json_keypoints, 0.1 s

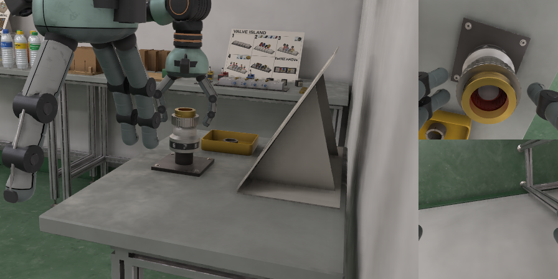R 545 -237 1063, 0 0 -100, 0 100 0, 126, tips 0 -75 146, 12 74 147, -12 74 147. L 355 328 962, 0 0 -100, -94 -33 0, 76, tips 0 47 145, 12 -46 147, -12 -46 146. Base. Camera 761 -515 1170, -37 89 -27, 92 39 4
{"right": {"points": [545.1, -237.2, 1183.4, 544.9, -310.5, 1063.6, 544.8, -164.4, 1063.3], "thumb": [0.0, -74.9, 145.6], "index": [11.5, 73.6, 146.7], "middle": [-11.5, 73.6, 146.7]}, "left": {"points": [355.3, 328.3, 1082.1, 309.7, 311.9, 962.2, 400.4, 343.7, 961.9], "thumb": [0.0, 47.3, 144.9], "index": [11.5, -46.2, 146.8], "middle": [-11.5, -45.7, 146.2]}, "base": [0.0, 0.0, 0.000]}

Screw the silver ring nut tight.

{"right": {"points": [545.0, -237.3, 1183.4, 544.9, -310.5, 1063.5, 544.8, -164.4, 1063.3]}, "left": {"points": [354.9, 327.4, 1082.8, 320.7, 293.1, 963.0, 388.8, 360.6, 962.6], "thumb": [0.0, 47.6, 145.0], "index": [11.5, -45.8, 146.9], "middle": [-11.5, -46.2, 146.0]}, "base": [-0.1, 0.1, 0.000]}
